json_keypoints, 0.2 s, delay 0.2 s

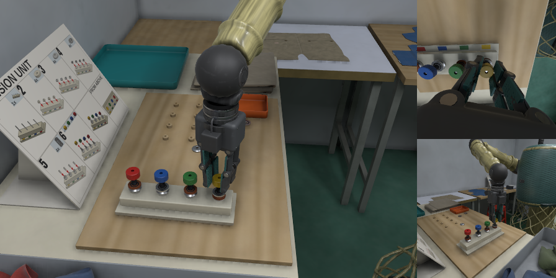R 621 296 908, 0 -1 -100, -100 -1 0, 24. Base. Camera 374 843 1426, 36 -73 -58, -90 -44 0
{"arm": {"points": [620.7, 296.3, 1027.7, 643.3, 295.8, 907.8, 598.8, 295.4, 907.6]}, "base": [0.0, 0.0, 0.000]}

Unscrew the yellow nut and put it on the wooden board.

{"arm": {"points": [621.0, 295.5, 1028.4, 633.8, 310.0, 908.4, 608.7, 281.0, 908.4]}, "base": [0.2, 0.0, 0.000]}
